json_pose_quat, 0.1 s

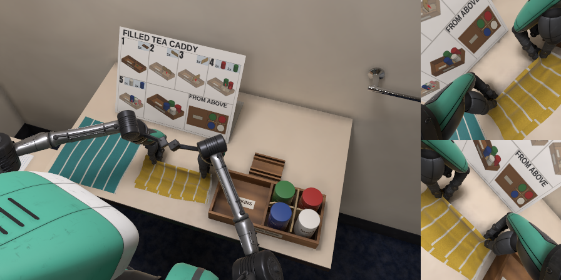R 519 -83 29, -29 0 -96, 94 21 -28, 0, tips 15 38 125, 24 50 126, 7 50 126, -10 42 57, -22 42 52. L 520 79 29, -29 0 -96, -93 22 28, 0, tips 14 -39 125, 24 -50 126, 6 -52 125, -10 -42 57, -21 -41 52. Base. Camera -45 -282 1072, 54 17 -82, 30 -95 0
{"right": {"position": [0.519, -0.083, 0.029], "rotation": [0.114, -0.621, -0.770, 0.090], "gripper": 0.000, "thumb": [0.015, 0.038, 0.125], "index": [0.024, 0.050, 0.126], "middle": [0.007, 0.050, 0.126], "ring": [-0.010, 0.042, 0.057], "little": [-0.022, 0.042, 0.052]}, "left": {"position": [0.520, 0.079, 0.029], "rotation": [0.115, 0.619, -0.771, -0.092], "gripper": 0.000, "thumb": [0.014, -0.039, 0.125], "index": [0.024, -0.050, 0.126], "middle": [0.006, -0.052, 0.125], "ring": [-0.010, -0.042, 0.057], "little": [-0.021, -0.041, 0.052]}, "base": [0.000, 0.000, 0.000]}

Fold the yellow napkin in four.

{"right": {"position": [0.521, -0.082, 0.030], "rotation": [0.097, -0.623, -0.772, 0.077], "gripper": 0.021, "thumb": [0.015, 0.027, 0.124], "index": [0.025, 0.065, 0.126], "middle": [0.006, 0.065, 0.125], "ring": [-0.010, 0.040, 0.065], "little": [-0.021, 0.039, 0.058]}, "left": {"position": [0.523, 0.079, 0.029], "rotation": [0.098, 0.621, -0.773, -0.079], "gripper": 0.021, "thumb": [0.015, -0.028, 0.125], "index": [0.024, -0.065, 0.127], "middle": [0.006, -0.067, 0.125], "ring": [-0.010, -0.041, 0.063], "little": [-0.021, -0.040, 0.057]}}
